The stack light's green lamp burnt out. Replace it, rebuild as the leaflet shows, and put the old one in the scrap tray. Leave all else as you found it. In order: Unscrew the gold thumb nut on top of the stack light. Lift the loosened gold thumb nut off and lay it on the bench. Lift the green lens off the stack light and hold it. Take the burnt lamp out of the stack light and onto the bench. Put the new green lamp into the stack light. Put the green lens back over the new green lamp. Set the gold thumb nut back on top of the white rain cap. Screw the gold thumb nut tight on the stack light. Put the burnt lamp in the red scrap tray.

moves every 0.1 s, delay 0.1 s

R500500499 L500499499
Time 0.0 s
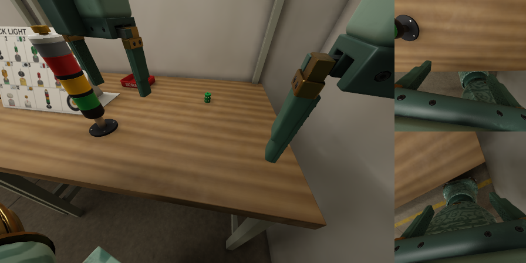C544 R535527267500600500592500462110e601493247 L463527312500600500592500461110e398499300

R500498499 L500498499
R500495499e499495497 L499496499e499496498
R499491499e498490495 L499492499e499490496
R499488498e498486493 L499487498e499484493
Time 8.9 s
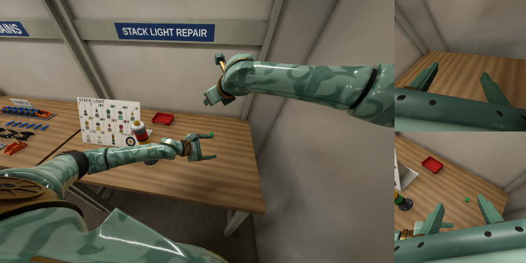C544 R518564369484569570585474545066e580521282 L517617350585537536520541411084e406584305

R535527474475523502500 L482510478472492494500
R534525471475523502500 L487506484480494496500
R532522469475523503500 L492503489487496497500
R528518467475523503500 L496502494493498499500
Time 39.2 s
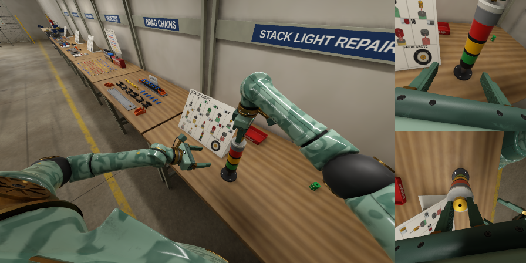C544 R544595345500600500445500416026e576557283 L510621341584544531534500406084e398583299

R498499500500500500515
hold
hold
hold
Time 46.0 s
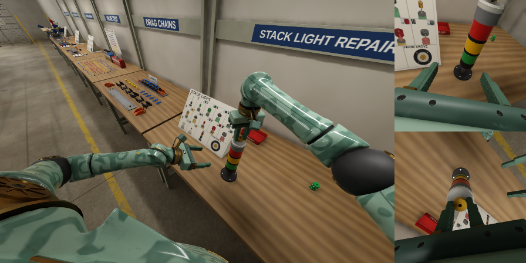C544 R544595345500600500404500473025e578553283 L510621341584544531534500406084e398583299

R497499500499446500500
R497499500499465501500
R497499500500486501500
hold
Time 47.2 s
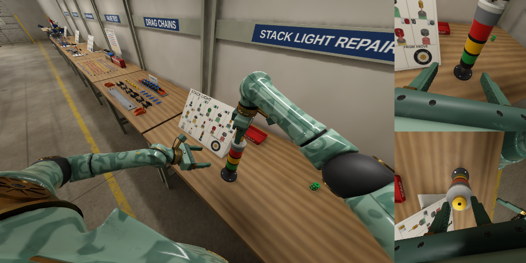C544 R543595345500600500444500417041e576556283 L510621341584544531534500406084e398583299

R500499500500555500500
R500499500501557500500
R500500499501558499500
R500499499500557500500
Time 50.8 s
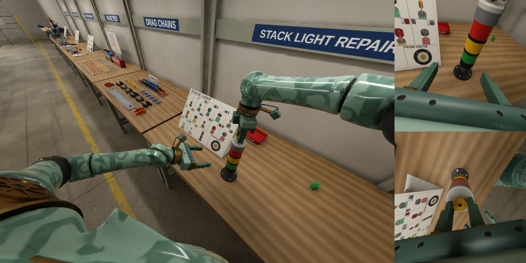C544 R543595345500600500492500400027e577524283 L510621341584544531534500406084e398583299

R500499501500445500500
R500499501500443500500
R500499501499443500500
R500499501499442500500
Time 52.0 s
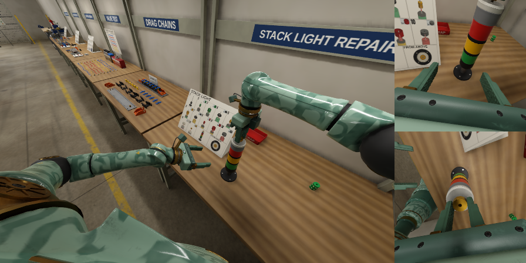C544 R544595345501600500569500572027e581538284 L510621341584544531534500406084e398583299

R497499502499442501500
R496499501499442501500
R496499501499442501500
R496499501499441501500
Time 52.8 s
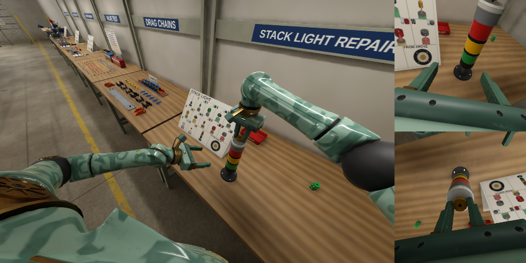C544 R544595345501600501422500562027e580548283 L510621341584544531534500406084e398583299

R497499499499442500500
R497499499499442500500
R497499499499442500500
R497499499499442500500
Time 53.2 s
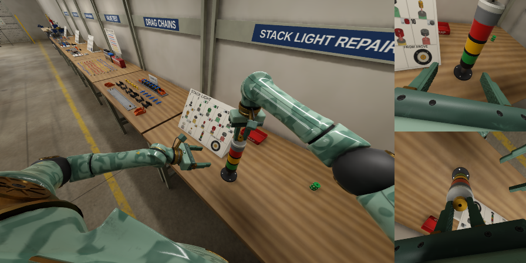C544 R544595345500600500401500483027e579553283 L510621341584544531534500406084e398583299

R497499499499442500500
R498499499499446500500
R498499500499466500500
R498499500500486500500
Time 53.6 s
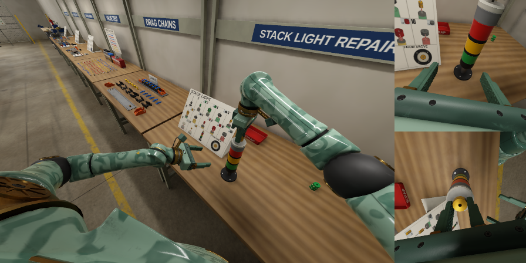C544 R544595345500600500442500419027e576556283 L510621341584544531534500406084e398583299

hold
hold
R498499500500500501514
R498499500500504501500
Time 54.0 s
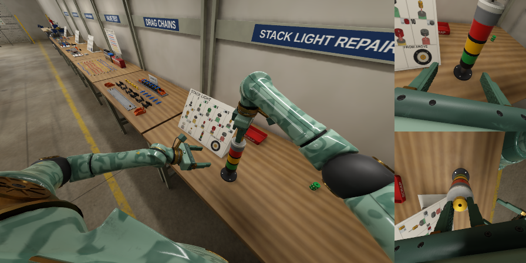C544 R543595345501600500446500416027e576557283 L510621341584544531534500406084e398583299

R499499500500523500500
R501499499500544500500
R501499499501555500500
R500499499501557500500
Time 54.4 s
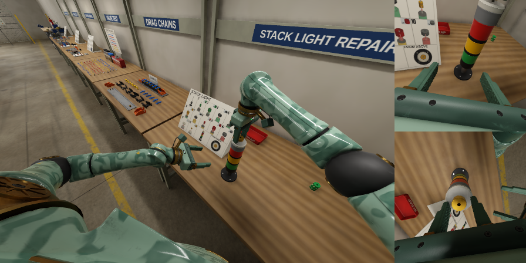C544 R543594345500600500416500446041e577555283 L510621341584544531534500406084e398583299

R500500500500556500500
R500500500500556500500
R500500500500557500500
R500499499501557500500
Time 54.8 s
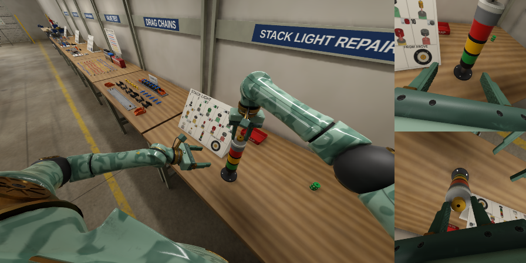C544 R543595345500600500403500526041e579551283 L510621341584544531534500406084e398583299

R500499499501557499500
R500499499500557499500
R500500499500557500500
R501499500501557500500
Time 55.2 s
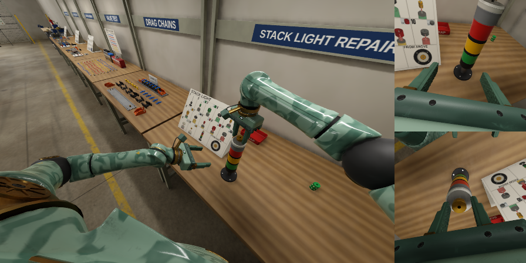C544 R543594345500600500455500589041e580547283 L510621341584544531534500406084e398583299

R501499500501557500500
R501499499500556500500
R500500499500556500500e501486500
R500500500501557500500
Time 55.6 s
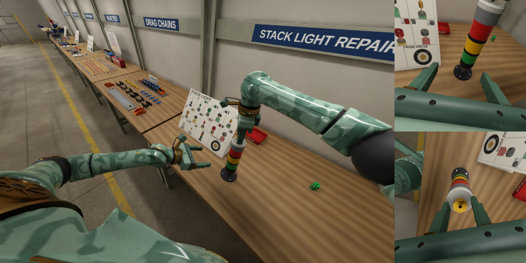C544 R543594345500600500535500594041e581542283 L510621341584544531534500406084e398583299

R500499500501557500500
R500499499500557500500
R500499499500557500500
R500499500501557500500
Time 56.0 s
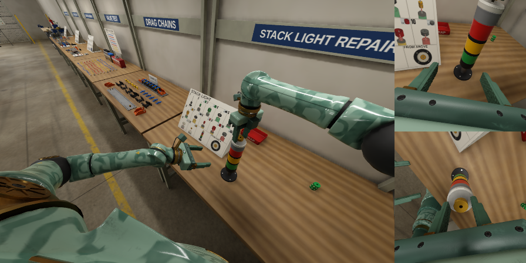C544 R543594345500600500593500536041e581537283 L510621341584544531534500406084e398582299

R500499499501557500500
R500499499500556500500
R500499499500556500500e496485500
R500500500501557500500
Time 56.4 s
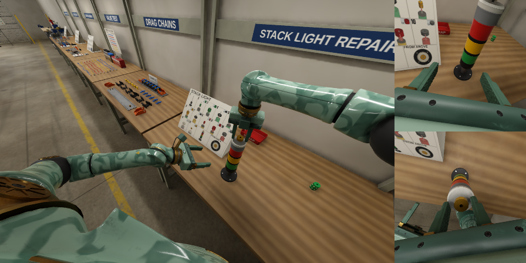C544 R543594345500600499589500455041e580532283 L510621341584544531534500406084e398583299

R500499500501557500500
R500500499501556500500
R501499500501557500500
R500500499500553500500e493487499
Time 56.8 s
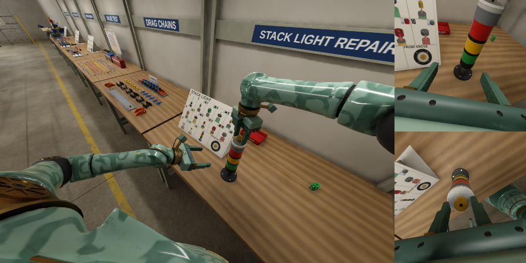C544 R543595345500600500527500404041e578527283 L510622341584544531534500406084e398583299

R500499499500534500500
hold
hold
R500500500500499500460
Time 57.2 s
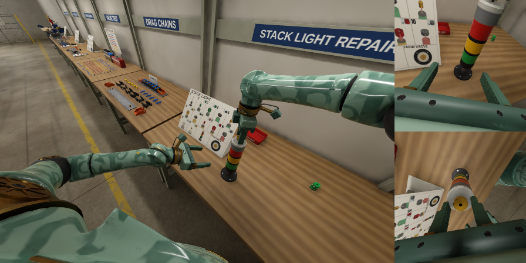C544 R543594345500600500486500401041e577522283 L510621341584544531534500406084e398583299

hold
hold
R500500500500500500500
R500500500500496500500
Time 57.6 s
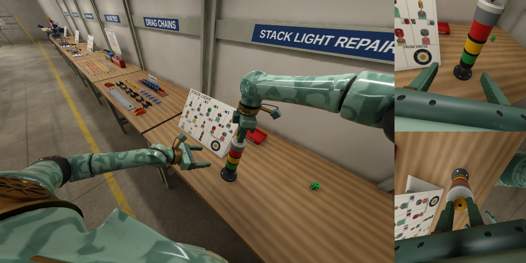C544 R543594345500600500487500401026e576523283 L510621341584544531534500406084e398583299

R500500500500477500500
R500500500500456500500
R500500501499446501500
R499500501499445501500
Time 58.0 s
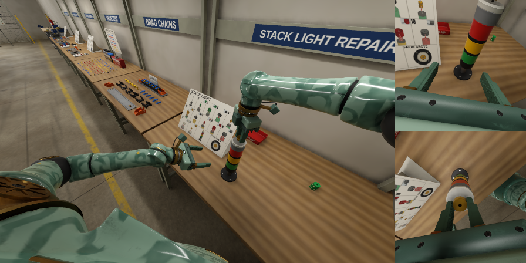C544 R543594345500600500529500404025e578525283 L510621341584544531534500406084e398583299

R499500501499444500500
R499500501500443500500e503511501
R499500501499443500500
R499500501499443500500
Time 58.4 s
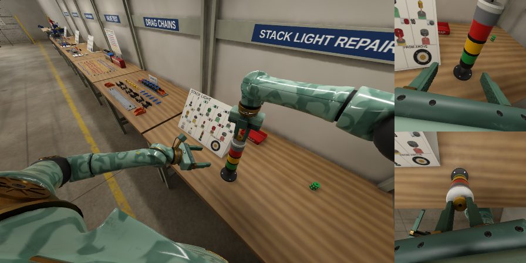C544 R543594345500600500589500455025e580530284 L510621341584544531534500406084e398583299

R499500501499443501500
R498500501500444501500 L500500500
R498500502500443501500 L502501500
R498500502499443501500 L505503499500499500500
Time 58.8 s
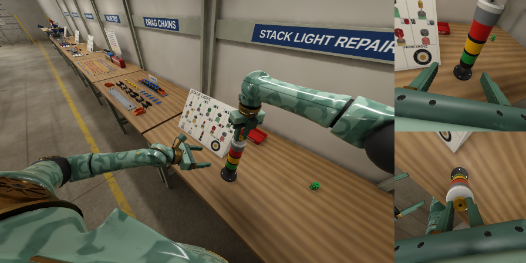C544 R544594345500600500593500536025e581536284 L510621341584544531534500406084e398583299

R498500501499443501500 L510506499500498500500
R497500501500443501500 L516509498499497500500
R497500501500443501500e499508501 L523513496499496500500
R497500501499443501500 L527515495500494499500
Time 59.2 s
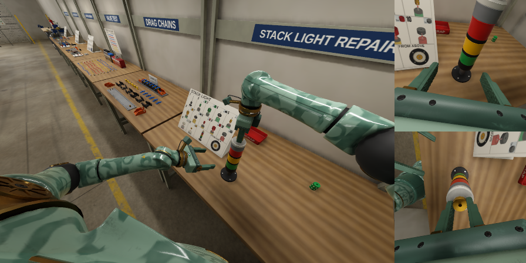C544 R544594345501600500537500593025e581541283 L515624340583544533537500407084e402588297

R497500501499442501500 L530517494500494499500
R497499501499443501500 L529517495500494500500
R497499501499443501500 L525514496500495500500
R497499500499443500500 L519511496500496500500
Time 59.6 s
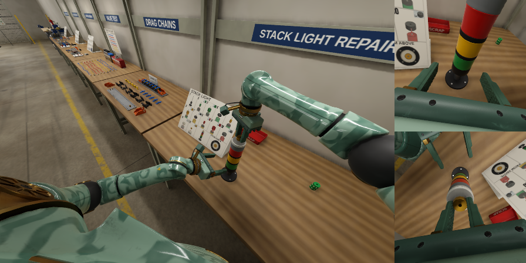C544 R544594345500600500457500590025e581545283 L528630339581543540544500410084e415602290

R497500500499443500500 L512507498
R497499500500447501500 L507504499500498500500
R497497500500466501500 L504501499
R497494500500486500500
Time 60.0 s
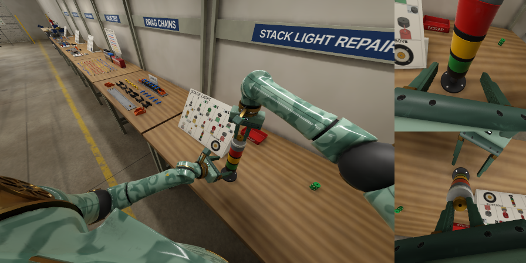C544 R544594345500600500406500534025e579549283 L533633338580543543547499412084e423607285

hold
hold
R500499499
hold
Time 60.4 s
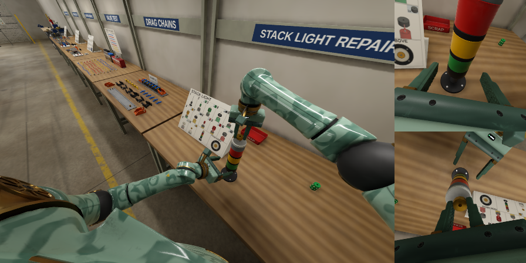C544 R543592345500600500404501529025e579549283 L533633338580543543548499412084e424608285

L500500499
hold
hold
R500499499
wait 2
